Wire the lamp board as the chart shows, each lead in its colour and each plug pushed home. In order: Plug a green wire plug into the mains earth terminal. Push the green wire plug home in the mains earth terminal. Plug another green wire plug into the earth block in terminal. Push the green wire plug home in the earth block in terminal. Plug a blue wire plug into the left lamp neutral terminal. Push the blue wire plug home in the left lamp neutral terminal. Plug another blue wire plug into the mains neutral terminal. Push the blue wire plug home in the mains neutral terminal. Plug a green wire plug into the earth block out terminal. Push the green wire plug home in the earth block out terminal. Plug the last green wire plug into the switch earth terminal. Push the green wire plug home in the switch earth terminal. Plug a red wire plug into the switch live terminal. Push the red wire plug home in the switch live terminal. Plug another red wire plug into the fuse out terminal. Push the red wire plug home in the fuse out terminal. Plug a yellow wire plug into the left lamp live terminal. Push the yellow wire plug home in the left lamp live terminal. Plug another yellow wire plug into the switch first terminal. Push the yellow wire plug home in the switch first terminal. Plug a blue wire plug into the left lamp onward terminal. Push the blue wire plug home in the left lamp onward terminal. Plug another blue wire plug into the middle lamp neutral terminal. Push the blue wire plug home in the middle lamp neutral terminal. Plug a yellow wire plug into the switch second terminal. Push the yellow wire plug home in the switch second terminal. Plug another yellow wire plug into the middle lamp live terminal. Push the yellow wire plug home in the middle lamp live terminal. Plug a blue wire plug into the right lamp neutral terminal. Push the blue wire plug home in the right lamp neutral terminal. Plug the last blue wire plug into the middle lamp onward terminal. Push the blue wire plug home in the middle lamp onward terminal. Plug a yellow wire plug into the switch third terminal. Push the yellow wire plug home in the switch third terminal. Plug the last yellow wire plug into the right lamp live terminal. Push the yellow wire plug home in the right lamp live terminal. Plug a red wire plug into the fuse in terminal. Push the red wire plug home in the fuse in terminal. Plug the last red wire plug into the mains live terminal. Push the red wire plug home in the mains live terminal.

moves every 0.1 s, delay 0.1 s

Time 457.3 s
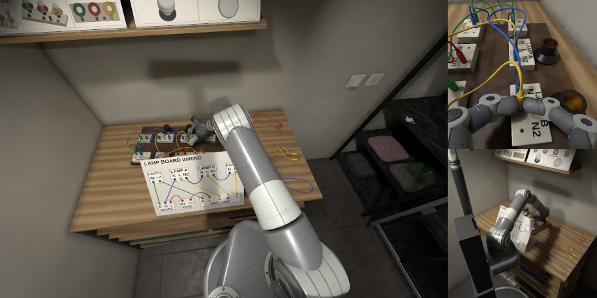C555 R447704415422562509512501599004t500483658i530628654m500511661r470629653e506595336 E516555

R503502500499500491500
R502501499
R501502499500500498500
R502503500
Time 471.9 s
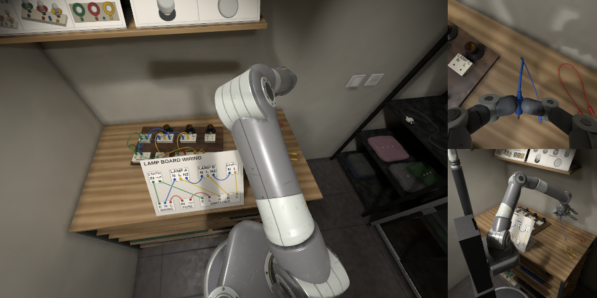C555 R535663426472587539581500559004t500481658i530626655m500509658r470626656e512561320 E516555

R452516488506474507500e512499505
R453515486506473508500e514503508
R452514487505473509500e514508512
R451514487503473510500e512514516
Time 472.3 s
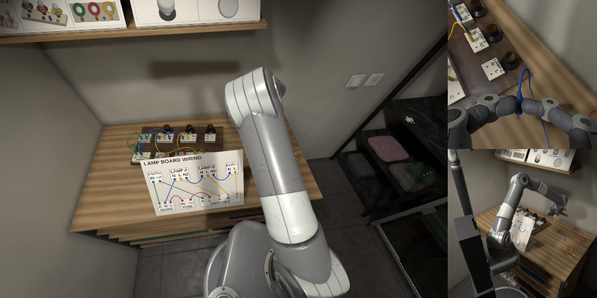C555 R513670422449580531551499586004t500481658i530626655m500509658r470626656e516561322 E516555

R451515488502474509500e508520518
R449517490502477509500e504524518
R448517492501482509500e500525516
R448518493500486509500e496526514
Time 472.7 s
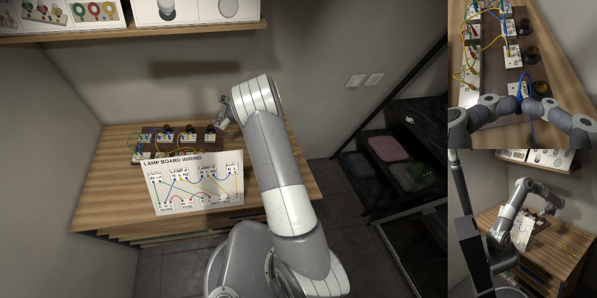C555 R487677416430571509513500599004t500481658i530626655m500509658r470626656e519571330 E516555

R448518495500488511500e497531516
R448518498500488513500e500537518
R448519500500488513500e500544519
R450521501499489512500e499550517
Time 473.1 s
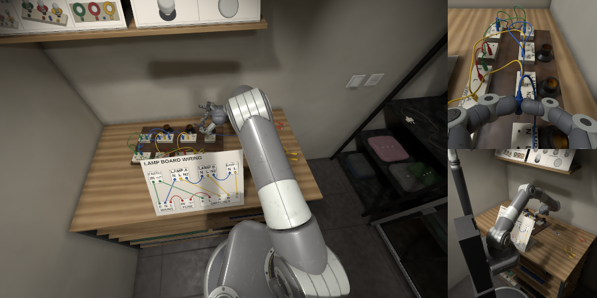C555 R466683415420560496496500600004t500481659i530626655m500508658r470626656e518582335 E516555

R461526501499493509500e498549514
R474532501499497506500e498544510
R487531501500499504500
R496526500
